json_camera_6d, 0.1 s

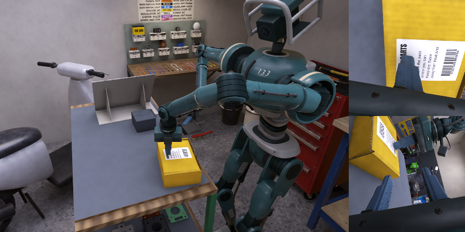R 50 13 1206, -47 52 -71, -12 -84 -53, 50. L -26 154 1059, -1 83 56, 100 1 0, 0. Base. Camera 1596, 1 -87 -49
{"right": {"position": [0.050, 0.013, 1.206], "rotation": [0.876, 0.163, -0.454, -0.121, -0.838, -0.532], "gripper": 0.050}, "left": {"position": [-0.026, 0.154, 1.059], "rotation": [0.001, -0.564, 0.826, 1.000, 0.008, 0.005], "gripper": 0.000}, "base": [0.000, 0.000, 0.000]}

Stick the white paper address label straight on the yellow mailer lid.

{"right": {"position": [0.050, 0.013, 1.205], "rotation": [0.875, 0.163, -0.456, -0.120, -0.839, -0.531], "gripper": 0.050}, "left": {"position": [-0.026, 0.156, 1.060], "rotation": [0.002, -0.564, 0.826, 1.000, 0.007, 0.003], "gripper": 0.000}, "base": [0.000, 0.000, 0.000]}
